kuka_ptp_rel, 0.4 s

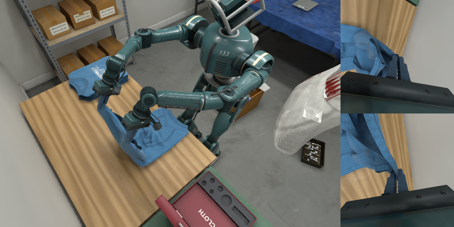R joints 99 14 -83 50 -109 75 -53, 716 -128 1119, 57 1 -82, 82 -1 57, 6. L joints 100 9 -87 46 -106 73 -51, 717 94 1114, 56 -1 -83, 83 1 56, 4. Torso joints 398. Base. Camera 880 540 1871, -40 -46 -80, -76 65 0

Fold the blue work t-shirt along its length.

R: GRIP(6.7)
L: GRIP(6.3)
